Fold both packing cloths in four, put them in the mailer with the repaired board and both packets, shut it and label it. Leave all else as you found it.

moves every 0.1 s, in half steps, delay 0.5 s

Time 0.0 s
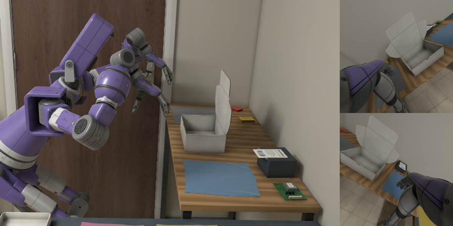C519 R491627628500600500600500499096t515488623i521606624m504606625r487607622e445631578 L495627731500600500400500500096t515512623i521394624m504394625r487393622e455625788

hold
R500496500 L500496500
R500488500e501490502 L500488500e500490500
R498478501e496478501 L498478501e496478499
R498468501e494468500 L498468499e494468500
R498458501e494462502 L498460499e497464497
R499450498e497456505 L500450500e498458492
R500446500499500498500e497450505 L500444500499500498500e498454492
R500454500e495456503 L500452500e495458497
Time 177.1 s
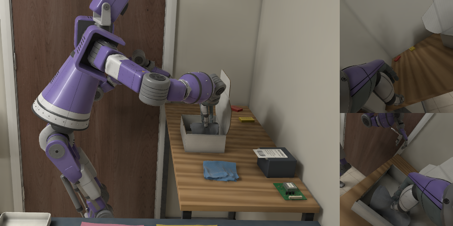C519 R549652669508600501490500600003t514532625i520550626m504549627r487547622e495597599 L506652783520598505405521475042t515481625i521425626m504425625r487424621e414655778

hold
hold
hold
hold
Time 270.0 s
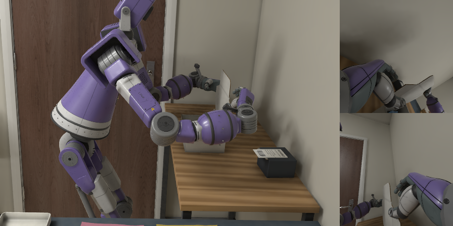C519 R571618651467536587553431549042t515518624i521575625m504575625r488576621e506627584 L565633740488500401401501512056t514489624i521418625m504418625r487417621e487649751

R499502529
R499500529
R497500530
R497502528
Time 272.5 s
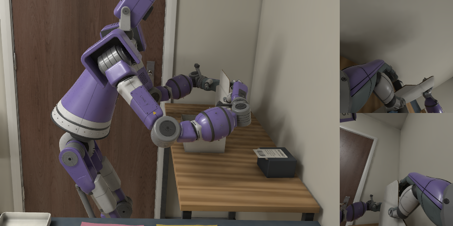C519 R569617669478539589536418545042t515518624i521575625m504575625r488576621e507633593 L565633740488500401401501512056t514489624i521418625m504418625r487417621e487649751

R489498499502500468500i501499500
R487500499502498467500t496502500
R489502499501498465500
R489504499502500467500t494502500
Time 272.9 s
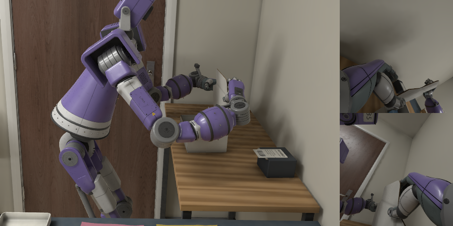C519 R568616669487541590516411543042t517518624i520575625m504575625r488576621e506634594 L565633740488500401401501512056t514489624i521418625m504418625r487417621e487649751

R489504499502500467500
R492506500502500467500t493501499
R492508500502500467500t492501499i502499500
R492508500502500467500t491500499i502498500e498502499
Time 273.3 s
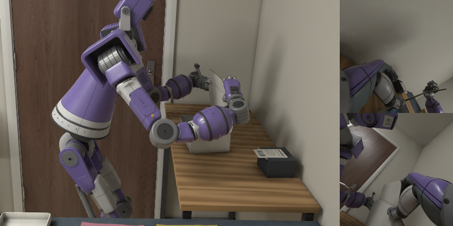C519 R566616669497542591494409542042t518518625i521576625m504575625r488576621e505636595 L565633740488500401401501512056t514489624i521418625m504418625r487417621e487649751

R492508500500500467500
R494512500500500467500t490500499
R494514500501500471500t489500499
R496512501500500477500
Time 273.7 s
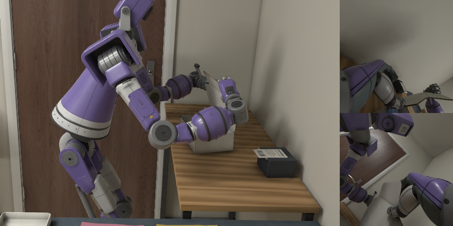C519 R564617669507540591473413540041t518519625i521576625m504575625r488576621e504638596 L565633740488500401401501512056t514489624i521418625m504418625r487417621e487649751

R496508501500500485500t489499499i501499500
R498504501500500492500t489499499
hold
Rt491498499
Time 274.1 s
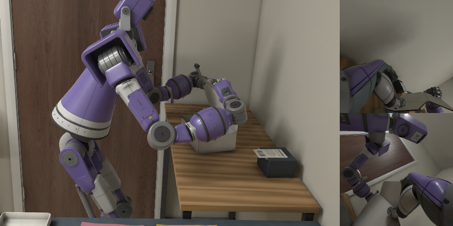C519 R563619669516537592454420540041t518519624i521575625m504575625r488576621e503639596 L565633740488500401401501512056t514489624i521418625m504418625r487417621e487649751

hold
hold
R502500499500498500500i501500500
R504498499499498504500t491498500
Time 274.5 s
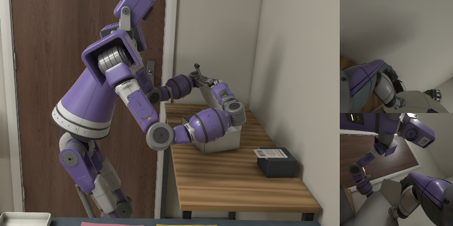C519 R562621669520534592446426540040t515520624i521575625m504575625r488576621e502640597 L565633740488500401401501512056t514489624i521418625m504418625r487417621e487649751

R504496499499500511500t492498500
R506494498500500515500
R506494498500498516500
R506494498498498517500t495498500i501501500
R506494500498498517500
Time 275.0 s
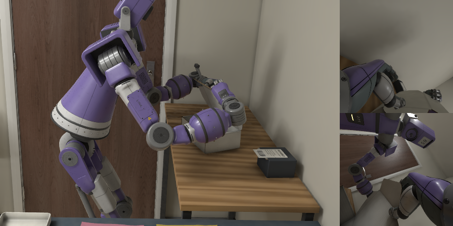C519 R562621669519535592446425539040t514519624i521574625m504575625r488576621e502640597 L565633740488500401401501512056t514489624i521418625m504418625r487417621e487649751

R506494498500500515500t497498500
R506496498500500515500t498499500
R506496500498500517500t500499500
R504496501499500519500t501500500
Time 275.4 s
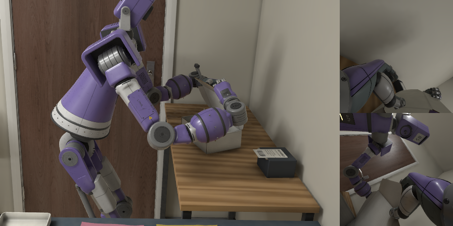C519 R563620669515537592455420539041t512519624i521574625m504575625r488576621e503639597 L565633740488500401401501512056t514489624i521418625m504418625r487417621e487649751

R504496501498500517500t502500500i500499500
R504498501500500515500t504501500
R502498499500500515500t504501500
R500498500499500511500
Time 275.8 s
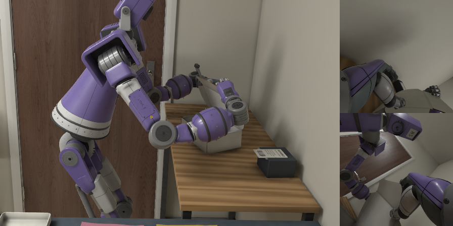C519 R564619669510539591465415540043t510517625i522576625m504575625r488576621e504638597 L565633740488500401401501512056t514489624i521418625m504418625r487417621e487649751

R500498500500500506500
hold
Ri499500500
hold
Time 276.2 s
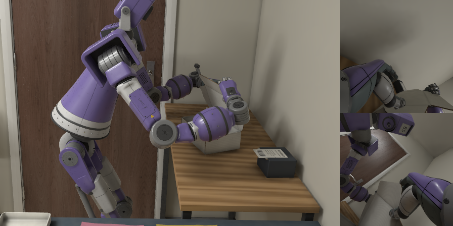C519 R565618669505541591476412541043t512517625i522575625m504575625r488576621e505637597 L565633740488500401401501512056t514489624i521418625m504418625r487417621e487649751

hold
L495496503501496496500t501494500i500505500m500505500r500505500
L487494505502494491500
L479490506502490485500t500494500i500505500m500505500r500505500
